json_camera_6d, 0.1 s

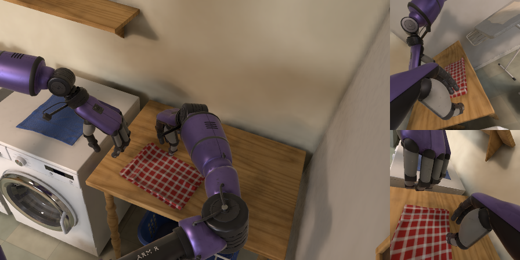R -122 67 1498, -9 71 70, -46 -65 61, 50, tips 26 44 218, 37 120 220, 7 121 220, -22 121 212, -48 125 191. L -372 82 1413, -10 70 70, -98 -19 5, 50, tips 26 -44 217, 37 -120 219, 7 -120 219, -22 -121 213, -48 -125 191. Camera 1222, 9 -70 -70
{"right": {"position": [-0.122, 0.067, 1.498], "rotation": [-0.885, 0.262, -0.384, -0.456, -0.650, 0.608], "gripper": 0.050, "thumb": [0.026, 0.044, 0.218], "index": [0.037, 0.120, 0.220], "middle": [0.007, 0.121, 0.220], "ring": [-0.022, 0.121, 0.212], "little": [-0.048, 0.125, 0.191]}, "left": {"position": [-0.372, 0.082, 1.413], "rotation": [-0.171, 0.683, -0.710, -0.980, -0.191, 0.053], "gripper": 0.050, "thumb": [0.026, -0.044, 0.217], "index": [0.037, -0.120, 0.219], "middle": [0.007, -0.120, 0.219], "ring": [-0.022, -0.121, 0.213], "little": [-0.048, -0.125, 0.191]}}

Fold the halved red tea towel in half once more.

{"right": {"position": [-0.147, 0.058, 1.513], "rotation": [-0.818, 0.347, -0.458, -0.567, -0.618, 0.544], "gripper": 0.051, "thumb": [0.026, 0.043, 0.218], "index": [0.037, 0.120, 0.220], "middle": [0.007, 0.121, 0.220], "ring": [-0.022, 0.121, 0.213], "little": [-0.048, 0.125, 0.191]}, "left": {"position": [-0.356, 0.092, 1.421], "rotation": [-0.239, 0.666, -0.707, -0.967, -0.233, 0.108], "gripper": 0.050, "thumb": [0.026, -0.044, 0.217], "index": [0.037, -0.120, 0.220], "middle": [0.007, -0.120, 0.220], "ring": [-0.022, -0.121, 0.213], "little": [-0.048, -0.125, 0.191]}}
